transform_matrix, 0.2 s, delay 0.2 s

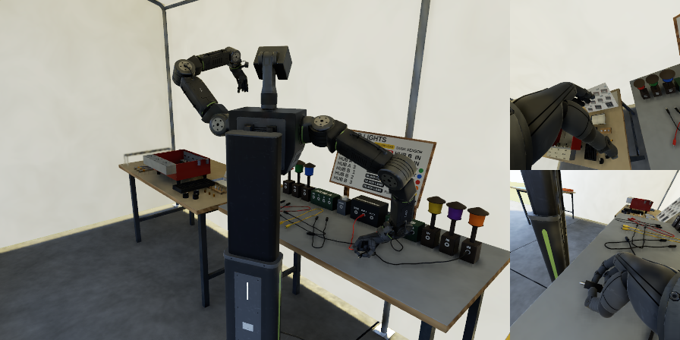R 66 -389 858, -49 22 -84, 42 91 0, 3, tips 14 28 90, 17 47 92, 5 38 53, -8 35 47, -18 35 43. L 480 305 1465, 0 0 -100, -100 0 0, 81, tips 13 10 103, 18 -89 104, 3 -90 105, -11 -90 102, -24 -88 86. Base. Camera -1211 -461 1570, 89 37 -28, 38 -92 0
right matrix: -0.763 0.416 -0.494 0.066 0.352 0.909 0.222 -0.389 0.542 -0.005 -0.841 0.858; gripper: 0.003; thumb: 0.014 0.028 0.090; index: 0.017 0.047 0.092; middle: 0.005 0.038 0.053; ring: -0.008 0.035 0.047; little: -0.018 0.035 0.043
left matrix: 0.001 -1.000 -0.001 0.480 -1.000 -0.001 0.000 0.305 0.000 0.001 -1.000 1.465; gripper: 0.081; thumb: 0.013 0.010 0.103; index: 0.018 -0.089 0.104; middle: 0.003 -0.090 0.105; ring: -0.011 -0.090 0.102; little: -0.024 -0.088 0.086
base: 0.000 0.000 0.000

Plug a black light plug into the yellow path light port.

right matrix: -0.657 0.625 -0.420 0.078 0.528 0.780 0.335 -0.405 0.537 -0.002 -0.843 0.872; gripper: 0.000; thumb: 0.016 0.038 0.085; index: 0.018 0.036 0.086; ring: -0.008 0.035 0.048
left matrix: 0.000 -1.000 0.000 0.479 -1.000 0.000 -0.001 0.304 0.001 0.000 -1.000 1.465
base: 0.000 0.000 0.001
